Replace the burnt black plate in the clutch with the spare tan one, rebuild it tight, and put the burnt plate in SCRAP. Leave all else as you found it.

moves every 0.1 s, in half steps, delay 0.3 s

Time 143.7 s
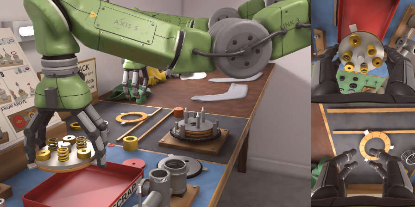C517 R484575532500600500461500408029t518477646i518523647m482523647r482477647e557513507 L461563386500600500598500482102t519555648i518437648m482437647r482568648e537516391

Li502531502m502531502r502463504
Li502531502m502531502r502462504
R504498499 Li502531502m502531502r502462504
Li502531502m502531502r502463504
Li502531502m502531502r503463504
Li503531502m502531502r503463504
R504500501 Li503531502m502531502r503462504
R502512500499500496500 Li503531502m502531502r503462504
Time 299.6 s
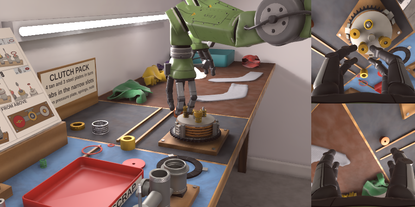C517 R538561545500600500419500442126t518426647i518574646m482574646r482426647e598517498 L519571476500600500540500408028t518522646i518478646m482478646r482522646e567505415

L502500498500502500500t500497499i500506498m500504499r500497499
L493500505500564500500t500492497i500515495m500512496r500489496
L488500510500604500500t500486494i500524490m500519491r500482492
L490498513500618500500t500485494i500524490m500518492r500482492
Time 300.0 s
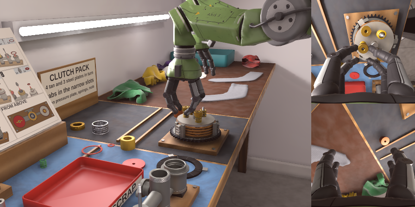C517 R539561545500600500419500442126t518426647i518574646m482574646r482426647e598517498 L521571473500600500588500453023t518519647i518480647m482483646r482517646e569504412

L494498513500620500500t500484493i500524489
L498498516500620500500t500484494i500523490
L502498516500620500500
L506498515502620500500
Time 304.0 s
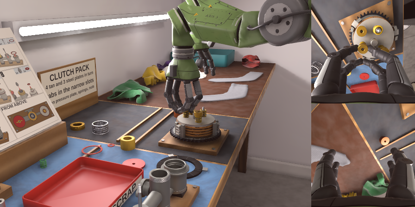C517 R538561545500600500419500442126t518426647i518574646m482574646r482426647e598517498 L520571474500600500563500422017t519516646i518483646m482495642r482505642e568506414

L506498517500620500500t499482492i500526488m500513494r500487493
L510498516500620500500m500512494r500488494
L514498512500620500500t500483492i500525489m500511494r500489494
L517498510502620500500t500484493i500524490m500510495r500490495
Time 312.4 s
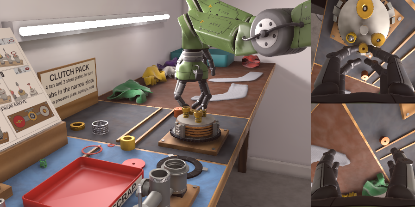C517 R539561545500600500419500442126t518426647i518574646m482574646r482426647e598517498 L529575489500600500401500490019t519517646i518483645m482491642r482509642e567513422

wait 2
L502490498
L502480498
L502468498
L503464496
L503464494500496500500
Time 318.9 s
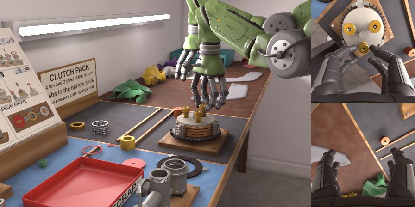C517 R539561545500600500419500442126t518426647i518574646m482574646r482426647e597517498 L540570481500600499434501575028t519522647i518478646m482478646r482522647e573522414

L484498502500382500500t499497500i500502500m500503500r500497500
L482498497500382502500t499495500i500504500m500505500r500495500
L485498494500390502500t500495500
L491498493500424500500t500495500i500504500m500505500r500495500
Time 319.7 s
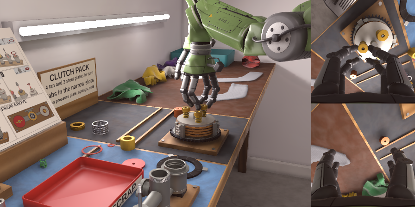C517 R538561545500600500419500442126t518426647i518574646m482574646r482426647e597517498 L534570482501600500415500448021t518517647i518481647m482484647r482516647e571514416

L520500499500618500500m500513493r500486493
L519498495500618500500t500483493i500522491m500512495r500488495
L520498491500618500500
L518498486500618500500
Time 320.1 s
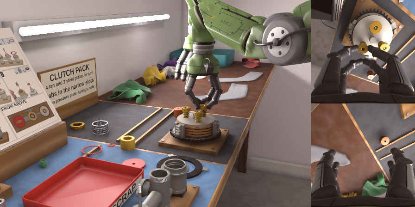C517 R538561545500600500419500442126t518426647i518574646m482574646r482426647e597517498 L536570483500600500400500505017t518516646i518483646m482494642r482506642e572517415

L514498484500618500500
L511500481500618500500
L507500479500618500500
L503498478500616500500i500520492m500510495r500490495
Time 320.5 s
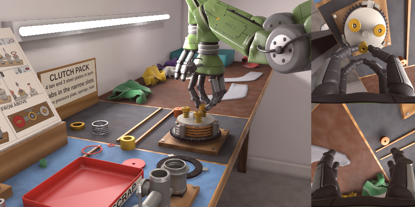C517 R538561545500600500419500442126t518426647i518574646m482574646r482426647e598517498 L540570481500600500437500578017t518517646i518483646m482494643r482506643e573520414

L501498480500610500500t500488495i500515494m500508496r500492496
L500500484500578500500t500496499i500505499m500503499r500497499
L499498492500532500500t500501500i500499500m500499500r500501500
L502500502500466500500t500501500i500499500m500499500r500501500
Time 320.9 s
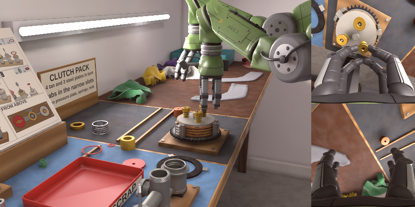C517 R539561545500600500419500442126t518426647i518574646m482574646r482426647e598517498 L541570478500600500516500599017t519517647i518483646m482494643r482506643e575524411

L505500511500412500500t500501500i500498500m500498500r500502500
L502500514500388500500t500502500i500498500m500498500r500502500
L498498516500382500500t500503500i500496500m500493501r500507501
L494498515500382500500t500503499i500496500m500490502r500510502
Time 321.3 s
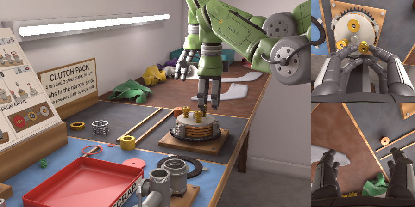C517 R539561545500600500419500442126t518426647i518574646m482574646r482426647e598517498 L541570478500600500522500598022t519519647i518481646m482493643r482507643e575525411

L492498513500382500500t500501499i500498500m500490502r500510502
L490498511500382500500m500492502r500508502
L487498508500382500500i500501500
L485498504500382502500m500497501r500503501
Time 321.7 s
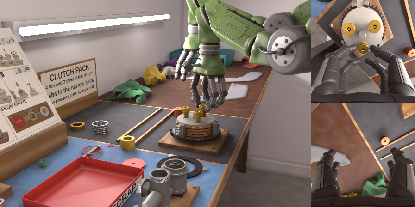C517 R538561545500600500419500442126t518426647i518574646m482574646r482426647e597517498 L540570481500600499442501581029t519523647i518477646m482485645r482515645e574521413

L484500500500382502500t500498500i500502500m500501500r500499500
L484500496502382500500t500496500i500505500m500504500r500496500
L485498494502390500500
L489498494500424500500t500496500i500505500m500504500r500496500
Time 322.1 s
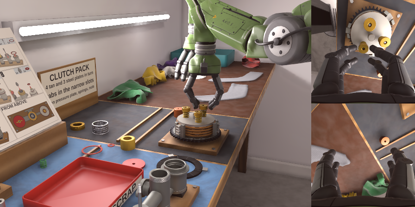C517 R539561545500600500419500442126t518426647i518574646m482574646r482426647e597517498 L537570483500600499401500510028t519522646i518478646m482479646r482521646e572516415

L495498495500460500500t500496500i500501500m500504500r500496500
Lt500498499i500505498m500503499r500497499
Lt500493497i500514495m500510496r500490496
Lt500487494i500522490m500517492r500483492
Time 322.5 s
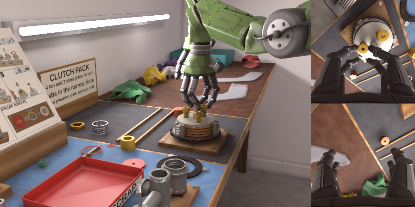C517 R538561545500600500419500442126t518426647i518574646m482574646r482426647e597517498 L534570482501600500415500447021t519518646i518481647m482483646r482517646e571513415

Lt500485494i500524490m500517492r500483492
L502498498500508500500t500484494i500524490m500512495r500488495
L508498501500546500500
L514498502500590500500t500485494
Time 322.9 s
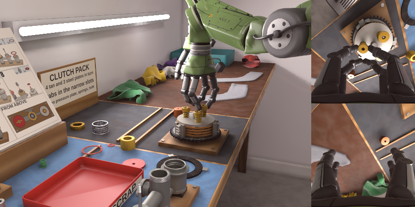C517 R539561545500600500419500442126t518426647i518574646m482574646r482426647e597517498 L534570482500600500417500444018t519517646i518483646m482494642r482506642e571513415

L518498501500614500500
L521498497500618500500
L519498493500618500500
L518498490500618500500
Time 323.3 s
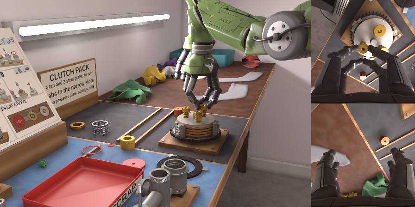C517 R538561545500600500419500442126t518426647i518574646m482574646r482426647e597517498 L536570483500600500401500484018t519517646i518483646m482494642r482506642e572514415

L516498486500618500500
L514498484500618500500
L511498481500618500500
L507500481500616500500
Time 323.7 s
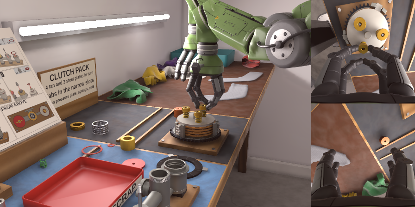C517 R538561545500600500419500442126t518426647i518574646m482574646r482426647e597517498 L539570482500600500422500563018t519517646i518483646m482494642r482506642e573518414

L503500480500616500500
L501498480500612500500t500488495i500517493m500508496r500492496
L500498486500578500500t500496499i500506498m500503499r500497499
Lt500501500i500499500m500499500r500501500
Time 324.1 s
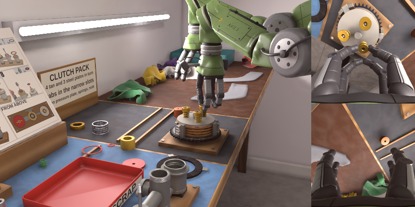C517 R538561545500600500419500442126t518426647i518574646m482574646r482426647e597517498 L541570479500600500496500600017t519517646i518484646m482494642r482506642e575522411

L502498502500466500500t500501500i500499500m500499500r500501500
L505500511500414500500t500502500i500499500m500498500r500502500
L502500514500386500500t500502500i500498500m500498500r500502500
L498498516500382500500t500503500i500497500m500497500r500503500
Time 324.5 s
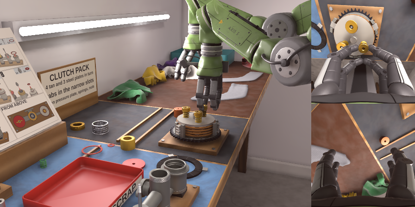C517 R538561545500600500419500442126t518426647i518574646m482574646r482426647e597517498 L540570477500600500538500593021t519519647i518482647m482493643r482507643e575526410

L494498515500382500500m500496500r500504500
L492498513500382500500t499500500m500491502r500508502
L490498511500382500500m500491503r500509503
L489498508500382500500m500492503r500508503
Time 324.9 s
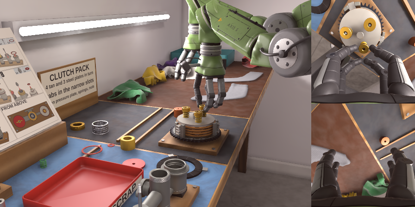C517 R539561545500600500419500442126t518426647i518574646m482574646r482426647e597517498 L540570480500600500460500592027t519522647i518479647m482491643r482510643e574522412

L485498504500382500500m500495502r500506502
L484500500500382500500t500497500i500503500m500500501r500499501
L482500495500382502500t500495500i500505500m500504501r500496501
L485500494500390502500t500495500i500505500
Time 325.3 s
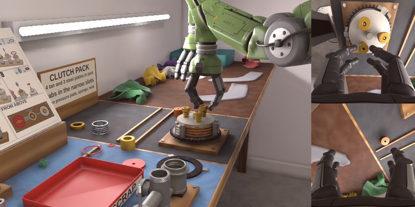C517 R538561545500600500419500442126t518426647i518574646m482574646r482426647e597517498 L538570483501600499405501531027t518522647i518478647m482481646r482519646e573517415

L491498495502422500500t500499499i500502499m500501499r500499499
L496498497502468500500t500494497i500510496m500508496r500491496
L506498499500534500500t500487494i500519492m500516492r500483492
L514498502500588500500t500484493i500523490m500520491r500480491
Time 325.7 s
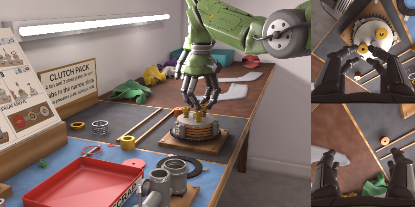C517 R538561545500600500419500442126t518426647i518574646m482574646r482426647e597517498 L534570482501600500414500449021t518518647i518481647m482484647r482516647e571513415

L518498503500614500500m500514494r500487494
L520496499500618500500t500484494i500523490
L519496495502618500500
L518498490502618500500
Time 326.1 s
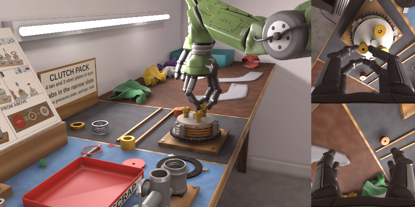C517 R538561545500600500419500442126t518426647i518574646m482574646r482426647e597517498 L536570483501600500401501484018t518517646i518483646m482494642r482505642e572514415

L516498486500618500500
L514498484500618500500
L511498481500618500500
L507498481500618500500
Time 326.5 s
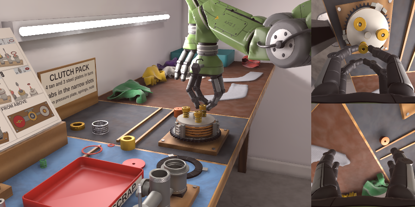C517 R538561545500600500419500442126t518426647i518574646m482574646r482426647e597517498 L539570482500600500422500563018t518517646i518483646m482494642r482506642e573517414

L503498480500618500500
L501498480500610502500t500487495i500517493m500508496r500492496
L500498486500578502500t500496499i500506498m500503499r500497499
L501498492500540500500t500501500i500499500m500499500r500501500
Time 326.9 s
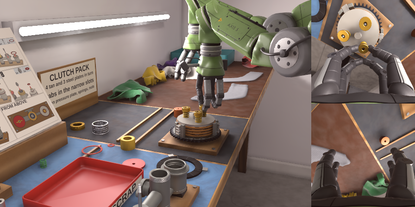C517 R538561545500600500419500442126t518426647i518574646m482574646r482426647e597517498 L541570479500600500496500600017t518517646i518483646m482494642r482506642e575521411

L501498494t500501500i500499500m500499500r500501500
Lt500502500i500499500m500498500r500502500
Lt500502500i500498500m500498500r500502500
Lt500503500i500497500m500497500r500503500
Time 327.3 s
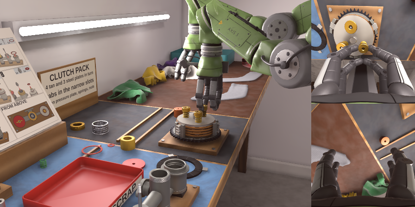C517 R538561545500600500419500442126t518426647i518574646m482574646r482426647e597517498 L540570477500600500543500591021t518519647i518482647m482493642r482507642e575527410

Li500498500
L502500502500472500500t500501500m500493502r500507502
L505500511500426500500i500499500m500491503r500509503e497494510
L504498515500394500500m500491503r500509503
L502498516500384500500m500494502r500506502
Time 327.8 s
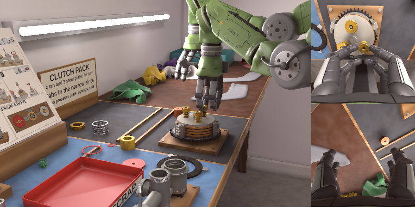C517 R539561545500600500419500442126t518426647i518574646m482574646r482426647e597517498 L540570476500600500542500591027t518522647i518479647m482490642r482510642e575527410

L498498516500382500500m500496502r500504502
L494498515500382500500
L490498511500382500500
L487500508500382500500r500501500
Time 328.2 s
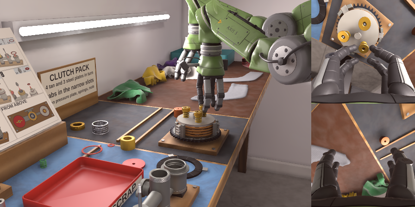C517 R538561545500600500419500442126t518426647i518574646m482574646r482426647e597517498 L541570479500600500479500598028t518522647i518478647m482481646r482519646e574525412

L485500506500382500500
L484498502500382502500t500499500i500501500m500501500r500499500
L484498498500382502500t500494500i500505500m500506500r500494500
L485498494500384500500
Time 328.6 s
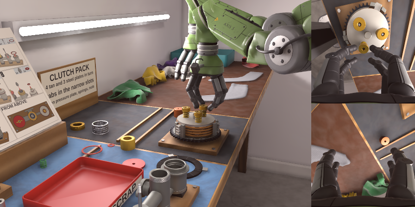C517 R538561545500600500419500442126t518426647i518574646m482574646r482426647e597517498 L539570482501600500412501548028t518522647i518478647m482478647r482522647e573520415

L487498494502408500500t500494500i500505500m500506500r500494500
L495498495502448500500t500496498i500505498m500505498r500495498
L502500498500508500500t500490496i500514495m500512495r500488495
L512500502500568500500t500485493i500522490m500519491r500482491
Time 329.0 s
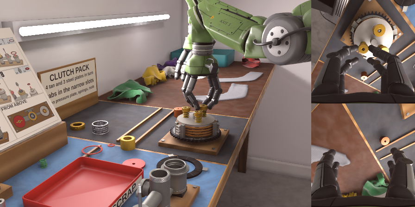C517 R538561545500600500419500442126t518426647i518574646m482574646r482426647e597517498 L535570483500600500406500466021t518518647i518481647m482482647r482518647e571516416

L518498503500606500500t500485493i500522490m500516492r500484492
L520498499500616500500i500522490
L521498495500618500500t500485493
L520498491500618500500
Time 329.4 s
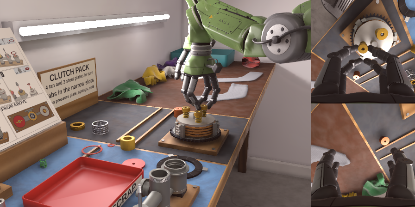C517 R538561545500600500419500442126t518426647i518574646m482574646r482426647e597517498 L535570483501600500406501466018t518517646i518482646m482494643r482506643e571516415

L516498488500618500500
L514498484500618500500
L513498482500618500500
L509498481500618500500
